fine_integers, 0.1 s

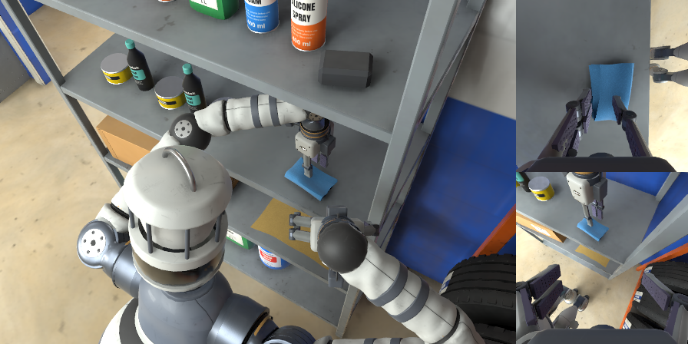R 285 -177 1082, 51 27 -82, 47 -88 0, 120. L 476 -41 951, 5 0 -100, -99 14 -5, 35. Camera -88 -312 1836, 44 35 -82, 53 -84 -7
28502,-17672,108172,-27816,-6926,-8812,11999,47560,-4082,95072,-20317,23489,-524,3452

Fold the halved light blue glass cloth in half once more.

28543,-17666,108147,-27822,-6920,-8802,12000,45540,-4494,96072,-20010,23131,-1350,1356
